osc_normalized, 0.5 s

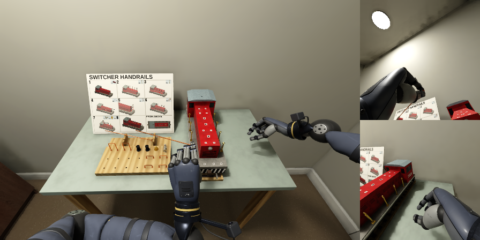R 565 -311 914, 4 64 -77, 100 0 6, 4, tips 15 32 125, 16 60 125, 6 43 74, -10 40 66, -21 39 59. L 412 -44 1029, 99 -12 -10, -12 -14 -98, 0, tips 15 -43 125, 17 -53 126, 7 -44 66, -10 -42 59, -21 -41 53. Base. Camera 135 -2 1375, 76 -2 -65, -2 -100 0

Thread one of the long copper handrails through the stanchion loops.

[0.000, -0.001, -0.002, 0.000, 0.000, 0.000, 0.91, 0.000, 0.000, 0.000, 0.000, 0.000, 0.000, 0.000, 0.000, 0.000, 0.000, 0.000, 0.000, 0.000, 0.000, 0.000, -0.221, -0.216, 0.003, 0.030, -0.030, -0.399, 1.00, 0.000, 0.001, -0.006, 0.000, 0.000, 0.000, 0.000, 0.000, 0.000, 0.000, 0.006, 0.001, 0.000, 0.000, 0.000, 0.000, 0.000, 0.000]
